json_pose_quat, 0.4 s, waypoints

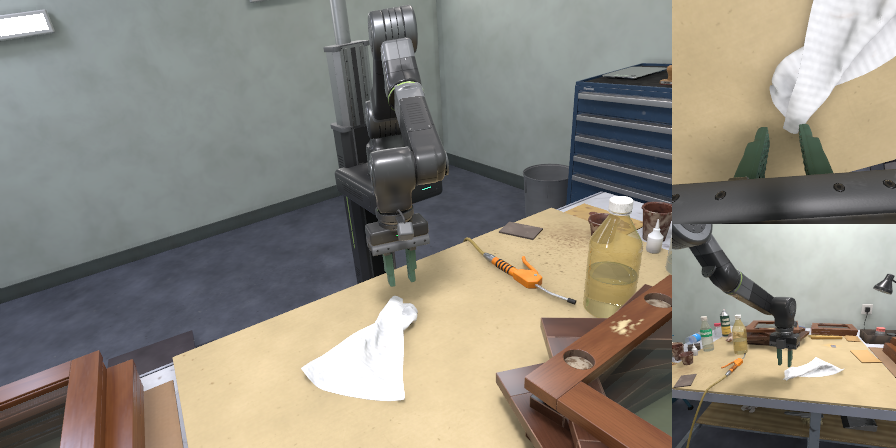R 629 -319 868, 0 0 -100, -25 -97 0, 31. Camera 1288 -685 1356, -85 32 -42, 41 90 -15
{"arm": {"position": [0.629, -0.319, 0.868], "rotation": [0.001, 0.992, -0.125, 0.000], "gripper": 0.031}}

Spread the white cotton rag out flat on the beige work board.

{"arm": {"position": [0.611, -0.313, 0.819], "rotation": [0.000, 0.995, 0.103, -0.001], "gripper": 0.026}}
